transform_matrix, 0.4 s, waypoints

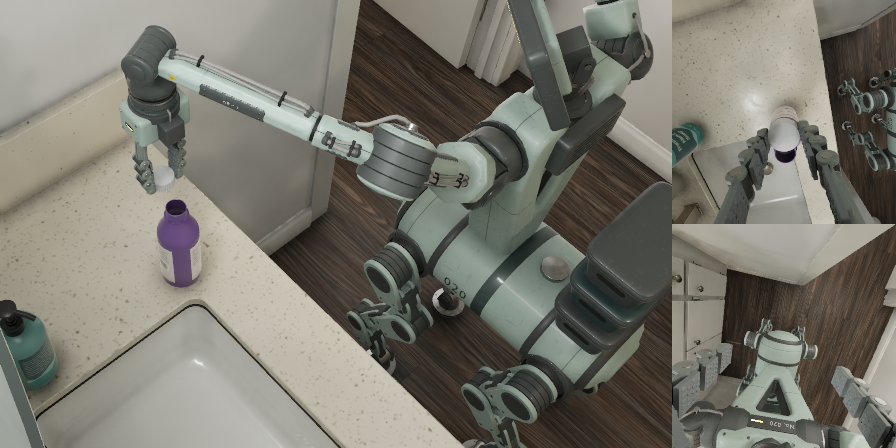R 406 28 1160, 0 0 -100, 0 -100 0, 116. L 362 621 1049, 0 0 -100, -3 -100 0, 36. Camera -318 1062 2100, 35 -45 -82, -69 -71 10
right matrix: 1.000 0.000 0.000 0.406 0.000 -1.000 0.001 0.028 0.000 -0.001 -1.000 1.160; gripper: 0.116
left matrix: 0.999 -0.033 0.000 0.362 -0.033 -0.999 -0.001 0.621 0.000 0.001 -1.000 1.049; gripper: 0.036

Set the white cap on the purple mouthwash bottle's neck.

right matrix: 1.000 0.000 0.000 0.407 0.000 -1.000 0.001 0.028 0.000 -0.001 -1.000 1.160
left matrix: 0.999 -0.034 -0.002 0.339 -0.034 -0.999 -0.002 0.625 -0.002 0.002 -1.000 1.049; gripper: 0.000
